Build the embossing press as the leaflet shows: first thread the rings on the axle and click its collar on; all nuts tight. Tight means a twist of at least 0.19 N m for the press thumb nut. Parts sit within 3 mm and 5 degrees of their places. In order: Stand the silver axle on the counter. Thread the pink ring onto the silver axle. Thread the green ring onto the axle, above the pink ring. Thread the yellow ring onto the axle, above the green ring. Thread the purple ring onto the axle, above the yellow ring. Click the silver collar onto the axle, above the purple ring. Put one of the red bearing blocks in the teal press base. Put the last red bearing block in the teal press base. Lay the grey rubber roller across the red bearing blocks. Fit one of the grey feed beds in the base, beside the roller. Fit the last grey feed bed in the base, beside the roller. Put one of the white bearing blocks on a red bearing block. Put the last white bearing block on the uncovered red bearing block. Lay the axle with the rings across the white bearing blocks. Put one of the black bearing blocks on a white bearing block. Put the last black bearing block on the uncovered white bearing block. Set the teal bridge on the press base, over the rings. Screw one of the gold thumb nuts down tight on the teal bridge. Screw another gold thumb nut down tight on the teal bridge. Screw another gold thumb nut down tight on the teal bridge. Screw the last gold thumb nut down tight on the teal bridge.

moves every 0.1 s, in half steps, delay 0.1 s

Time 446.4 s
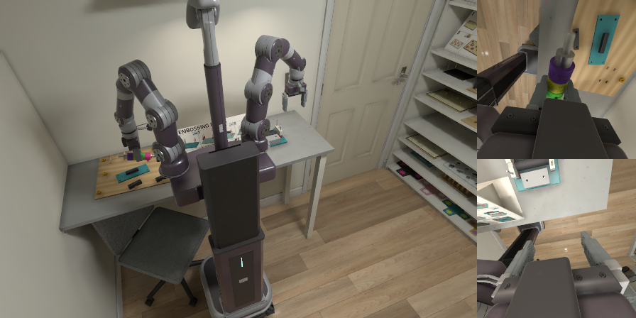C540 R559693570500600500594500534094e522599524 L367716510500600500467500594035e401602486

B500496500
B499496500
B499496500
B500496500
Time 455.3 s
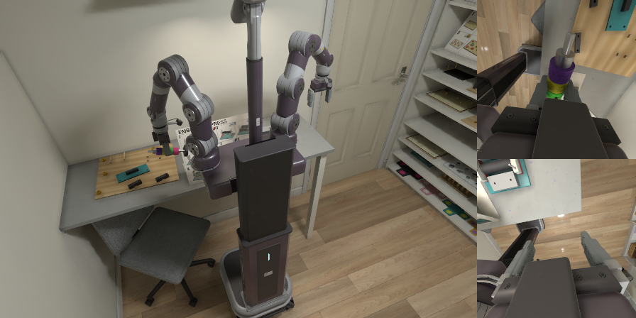C540 R592693578500600500594500534094e555599533 L400716518500600500467500594035e434602494

B500495500
B500495500
B499495500
B499495500
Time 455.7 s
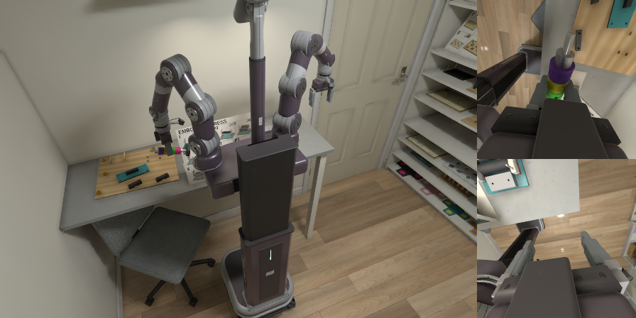C540 R594693579500600500594500534094e557599533 L402716519500600500467500594035e436602495

B499495500
B500494500
B500494500
B499495500
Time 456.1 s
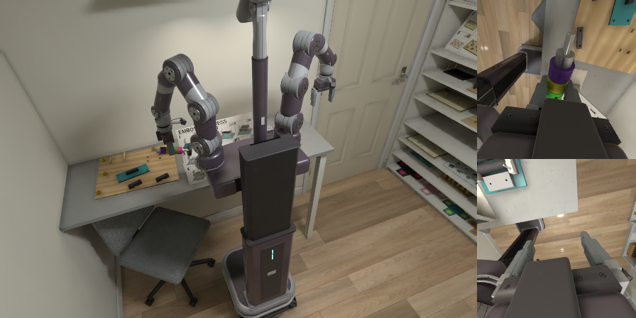C540 R596693579500600500594500534094e559599534 L405716519500600500467500594035e438602496

B499495500
B500495500
B500495500
B499496500
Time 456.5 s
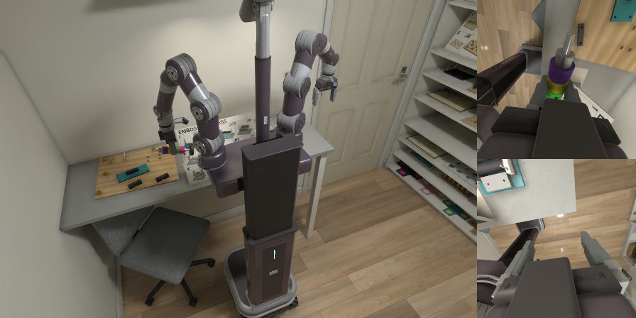C540 R598693580500600500594500534094e562599534 L407716520500600500467500594035e441602496

B499496500
B500496500
B500496500
B499496500
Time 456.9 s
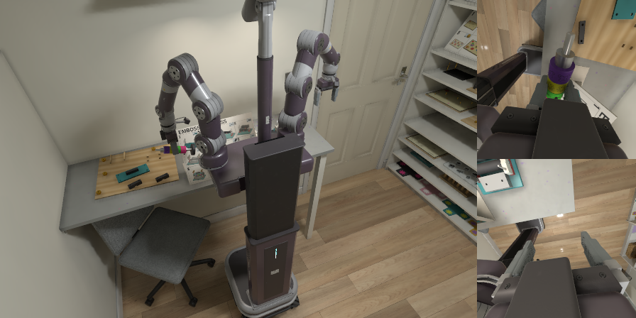C540 R600693580500600500594500534094e563599535 L409716520500600500467500594035e442602496

B499496500
B500497500
B500498500
B500498500
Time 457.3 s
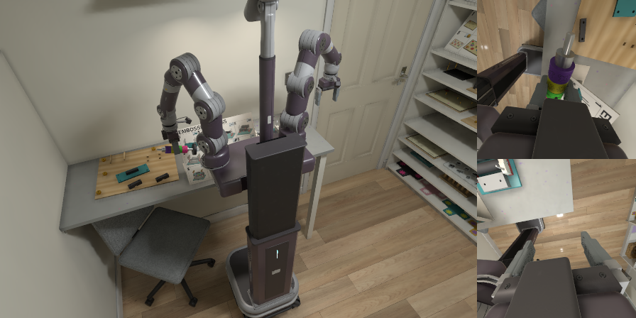C540 R602693580500600500594500534094e565599535 L410716521500600500467500594035e444602497

B500498501
B500498501
hold
hold
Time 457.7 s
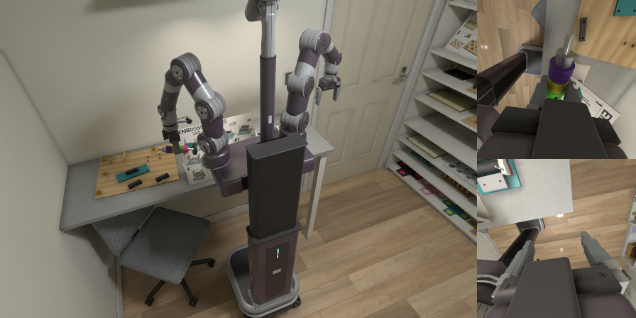C540 R602693581500600500594500534094e565599535 L411716521500600500467500594035e444602497

hold
B500499499
hold
hold
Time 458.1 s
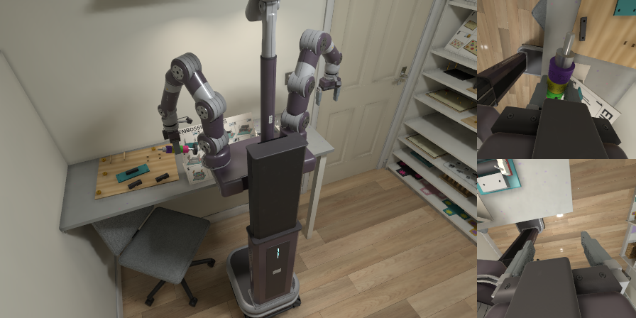C540 R602693581500600500594500534094e566599535 L411716521500600500467500594035e445602497

B500499501
B499498501
B499498500
B500498499
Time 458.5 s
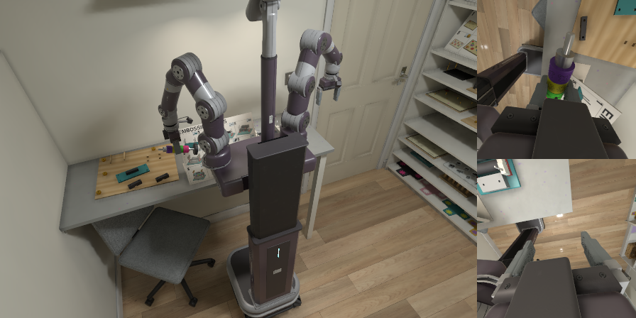C540 R603693581500600500594500534094e566599535 L412716521500600500467500594035e445602497

B500497500
B500497500
B500496500
B499496500
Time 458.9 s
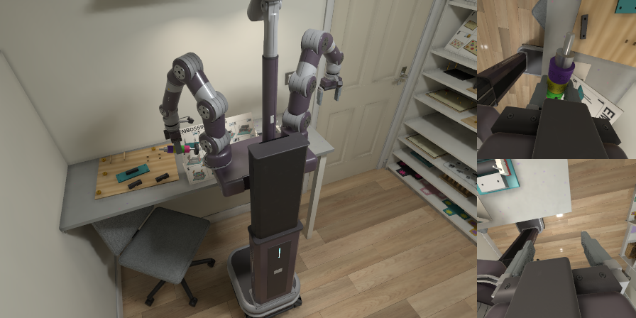C540 R604693581500600500594500534094e568599536 L413716521500600500467500594035e447602498

B499496500
B500496500
B500495500
B499495500
